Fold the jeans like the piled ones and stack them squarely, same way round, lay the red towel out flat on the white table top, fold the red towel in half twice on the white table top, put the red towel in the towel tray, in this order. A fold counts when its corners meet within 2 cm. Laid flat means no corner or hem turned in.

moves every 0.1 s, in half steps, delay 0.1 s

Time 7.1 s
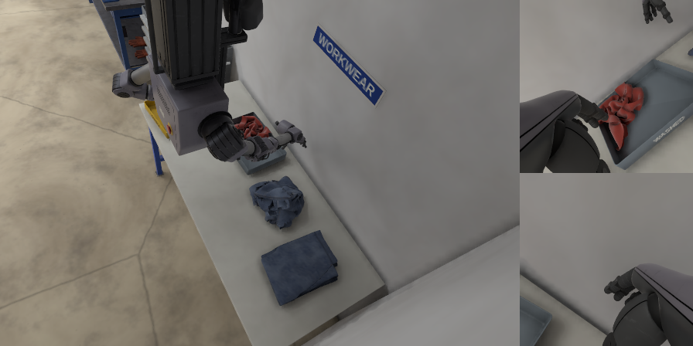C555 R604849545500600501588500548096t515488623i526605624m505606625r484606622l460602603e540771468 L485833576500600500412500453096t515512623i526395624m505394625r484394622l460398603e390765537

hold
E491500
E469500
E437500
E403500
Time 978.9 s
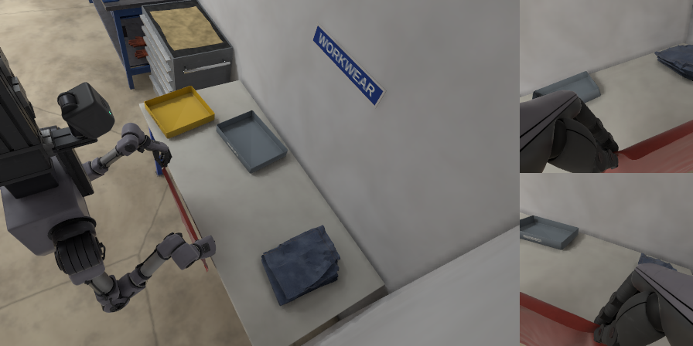C555 R491833382480593531588503548000t514537625i521550625m505551626r489547622l472549610e416829326 L437832479515593467412497452000t514461625i521448626m505443625r489453622l472452609e348828449

R509558500493500505500 L511558501500502509500
R509558500493500505500 L510558503500502509500
R507560499493500505500 L509560500500500509500
R509556500494500503500 L506558501501500507500
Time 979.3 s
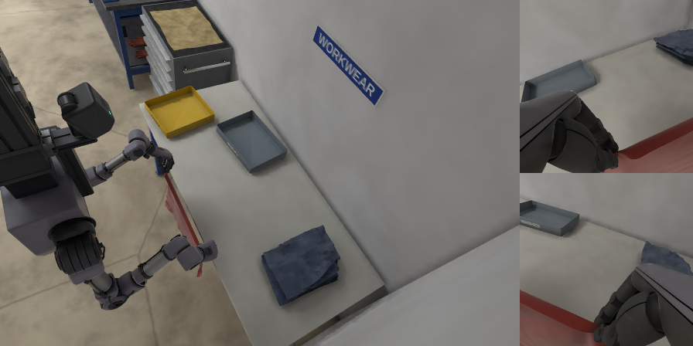C555 R493847382476593526587510548000t514537625i521550625m505551626r489547622l472549610e414830328 L439846479508594466412490453000t514461625i521448626m505443625r489453622l472452609e352830442

R507556499493500505500 L507558499500500509500
R506556501493500505500 L508558502500500509500
R509556500493500505500 L511558501500500509500
R509550500494500503500 L509552500501500507500
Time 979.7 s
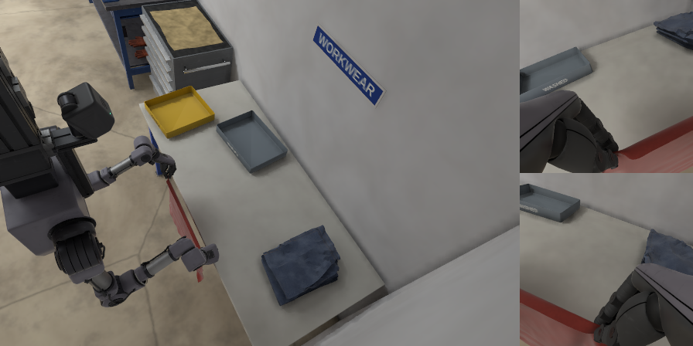C555 R494857382472594522587515547000t514537625i521550625m505551626r489547622l472549610e414830330 L440857479502594465413485454000t514461625i521448626m505443625r489453622l472452609e354830440

R504532500496500503500 L505534498
R502512501
R500502500
hold
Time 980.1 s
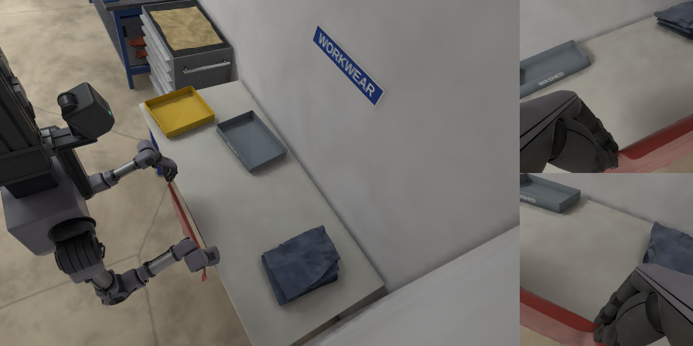C555 R495863382471594520586517547000t514537625i521550625m505551626r489547622l472549610e414830332 L441863479500594465413483454000t514461625i521448626m505443625r489453622l472452609e356830438

L500500500
hold
hold
hold
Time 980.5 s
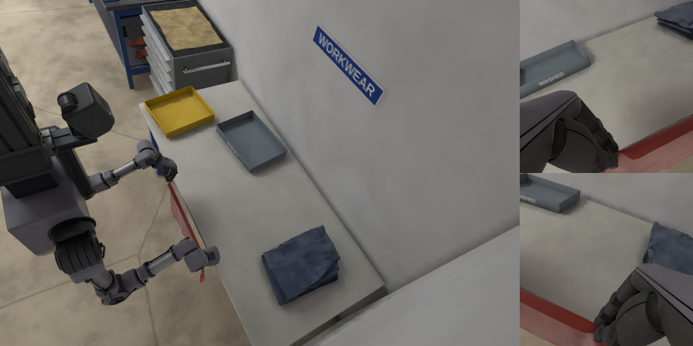C555 R495863382471594520587517547000t514537625i521550625m505551626r489547622l472549610e414830332 L441863479500594465413483454000t514461625i521448626m505443625r489453622l472452609e356830438

hold
hold
hold
hold
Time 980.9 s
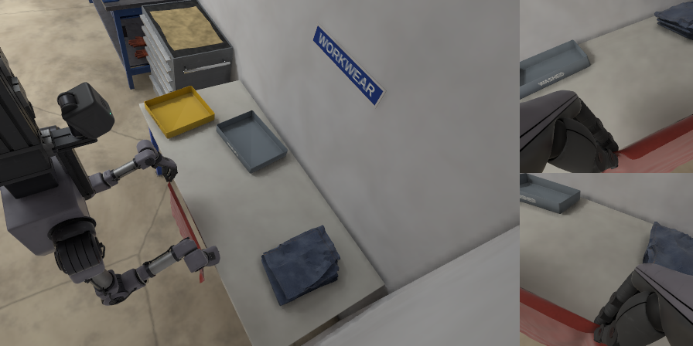C555 R495863382471594520587517547000t514537625i521550625m505551626r489547622l472549610e414830332 L441863479500594465413483454000t514461625i521448626m505443625r489453622l472452609e356830438

hold
hold
hold
hold
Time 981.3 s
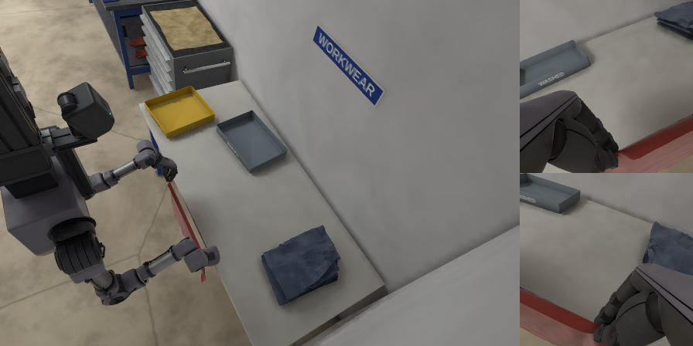C555 R495863382471594520587517547000t514537625i521550625m505551626r489547622l472549610e414830332 L441863479500594465413483454000t514461625i521448626m505443625r489453622l472452609e356830438

hold
hold
hold
hold
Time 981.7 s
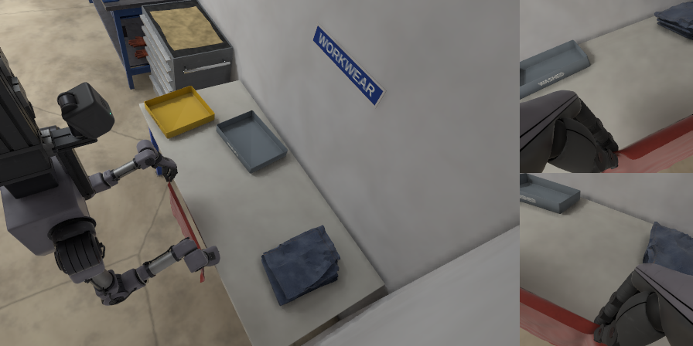C555 R495863382471594520587517547000t514537625i521550625m505551626r489547622l472549610e414830332 L441863479500594465413483454000t514461625i521448626m505443625r489453622l472452609e356830438

hold
hold
hold
hold
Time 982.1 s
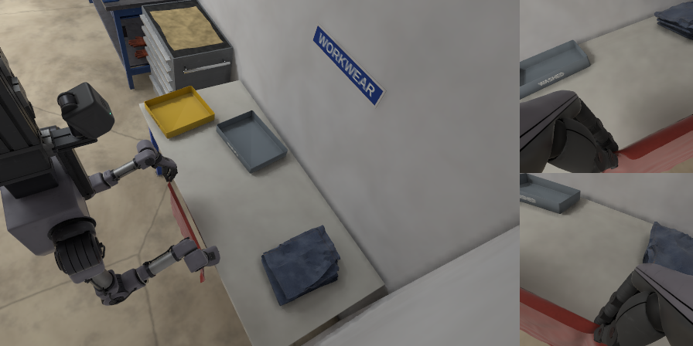C555 R495863382471594520587517547000t514537625i521550625m505551626r489547622l472549610e414830332 L441863479500594465413483454000t514461625i521448626m505443625r489453622l472452609e356830438

hold
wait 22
R502502501499500502500 L502502501499500502500
R511516509495500509500 L512516507495500509500
R525532516491500516500 L525532512490500517500
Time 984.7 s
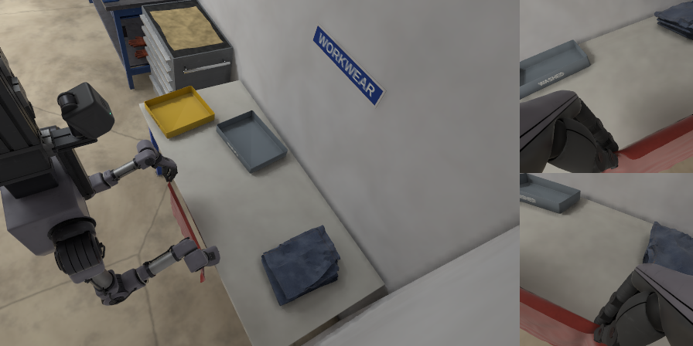C555 R495863382470593519586518547000t514537625i521550625m505551626r489547622l472549610e416830333 L441863479499594465413482454000t514461625i521448626m505443625r489453622l472452609e358830439

R531540522489500519500 L535538515488500521500
R531542522488500521500 L534540512488500521500
R528542520488500521500 L533542511488500521500
R528542520488500521500 L533542511488500521500
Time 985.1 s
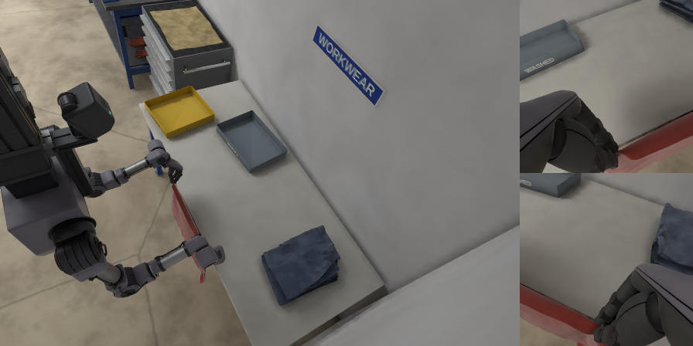C555 R500871385458590513583532545000t514537625i521550625m505551626r489547622l472549610e424828339 L447870482487590458416468456000t514461625i521448626m505443625r489453622l472452609e368828443

R528540520488500521500 L533540514491500520500
R528542523486500520500 L532542513490500522500
R528540520487500518500 L532542513489500519500
R526538519490500517500 L529540514490500517500
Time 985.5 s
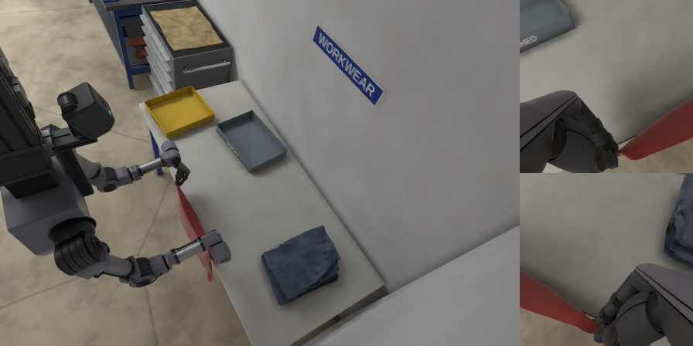C555 R505880389444583505577549542000t514537625i521550625m505551626r489547622l472549610e437824348 L453879484474583451423451459000t514461625i521448626m505443625r489453622l472452609e382824449

R516524512493500512500 L518524508495500513500
L506508501
hold
hold
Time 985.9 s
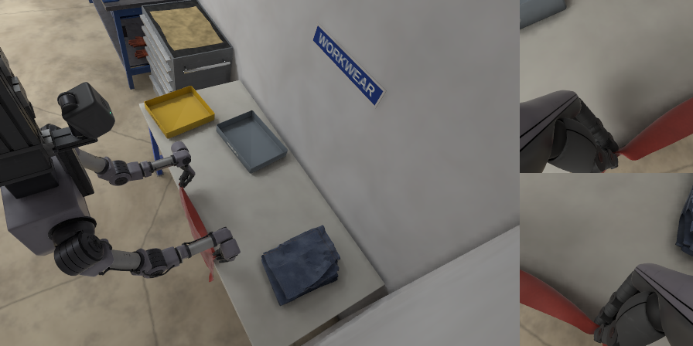C555 R509884392437577501572558540000t514537625i521550625m505551626r489547622l472549610e447818354 L457884485466578447428442462000t514461625i521448626m505443625r489453622l472452609e392818454

L500500500501500498500 B501500500
B506500500
B516500500
B528500500
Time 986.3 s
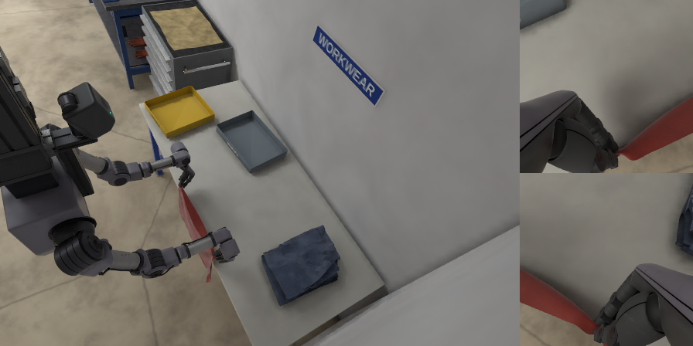C555 R509885392437578501572557539000t514537625i521550625m505551626r489547622l472549610e447819354 L457885485466578447428443462000t513461625i521448626m505443625r489453622l472452609e392819454

L507496504 B540500500
B550500500
B557500500
B563499500
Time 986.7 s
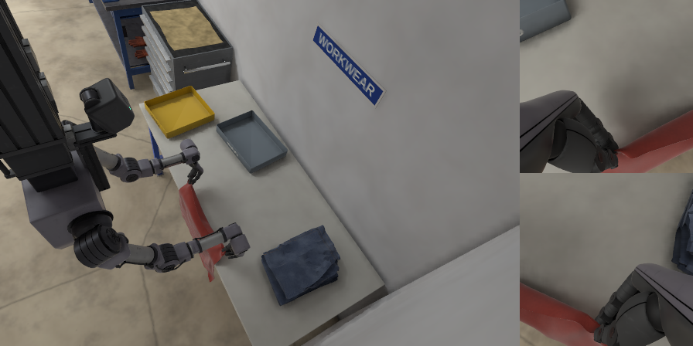C555 R525885401437578501572557539000t514537625i521550625m505551626r489547622l472549610e465819364 L473884494466578447428443461000t513461625i521448626m505443625r489453622l472452609e411819464

B567499500
B568500500
B567500500
B563500500
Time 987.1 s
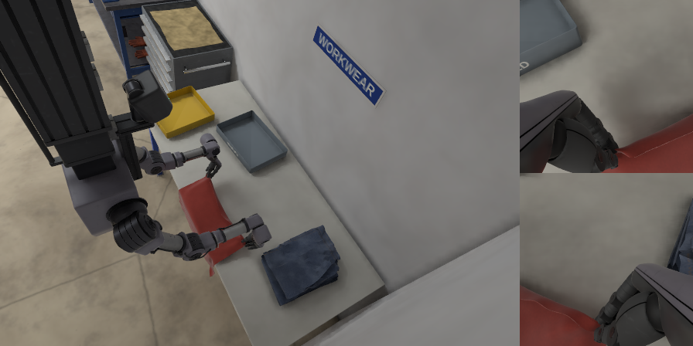C555 R547885412437578501572557539000t514537625i521550625m505551626r489547622l472549610e484819375 L495884506466578447428443462000t513461625i521448626m505443625r489453622l472452609e430819474

B558500500
B550500500
B540500500
B530500500
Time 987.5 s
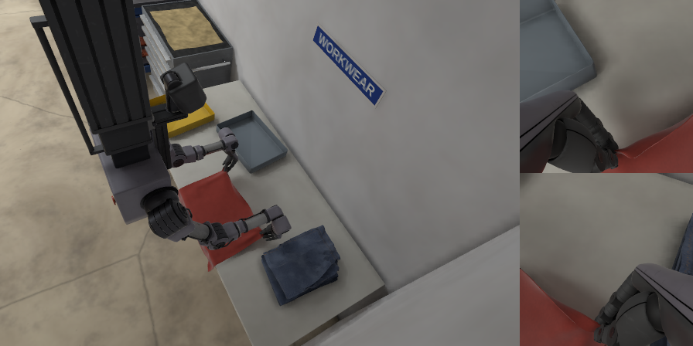C555 R568884424437578501572557539000t514537625i521550625m505551626r489547622l472549610e506819387 L517884518466578447427443461000t513461625i521448626m505443625r489453622l472452609e451819486

B518500500
hold
hold
hold
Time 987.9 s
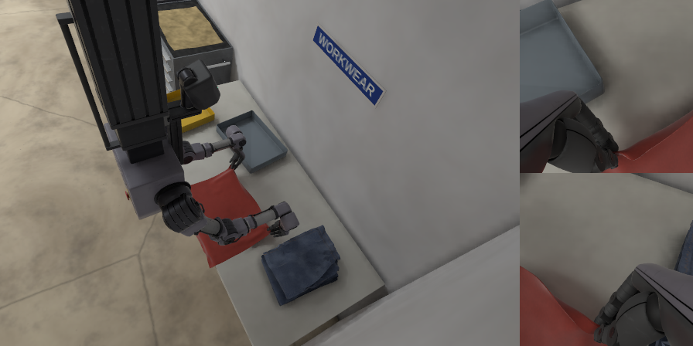C555 R576884429437578501572557539000t514537625i521550625m505551626r489547622l472549610e514819391 L525884522466578447428443462000t513461625i521448626m505443625r489453622l472452609e459819490

hold
hold
hold
hold
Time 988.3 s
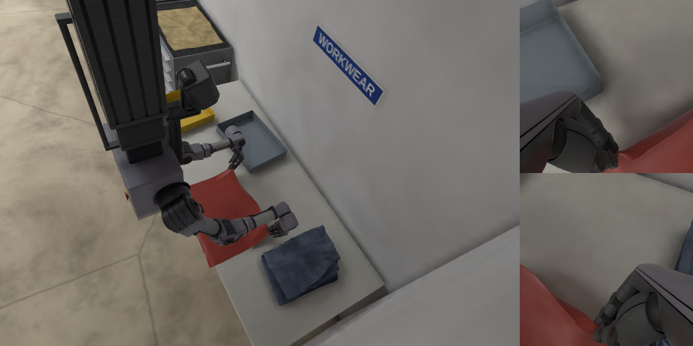C555 R576885428437578501572557539000t514537625i521550625m505551626r489547622l472549610e513819391 L524884522466578447428443462000t513461625i521448626m505443625r489453622l472452609e459819490

hold
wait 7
B508500500
B520500500
B530500500
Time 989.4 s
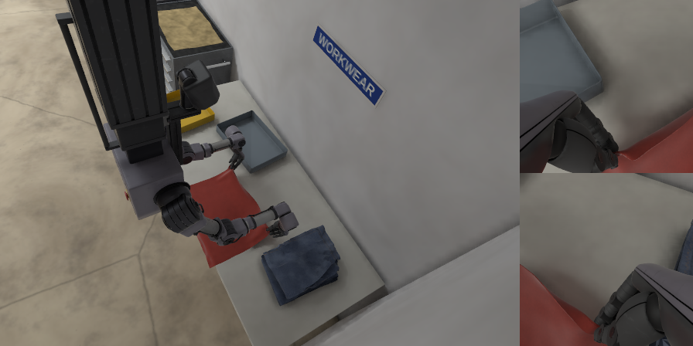C555 R576885428437578501572557539000t514537625i521550625m505551626r489547622l472549610e514819391 L524885522466578447428443462000t513461625i521448626m505443625r489453622l472452609e460819490

B528500500
hold
hold
hold
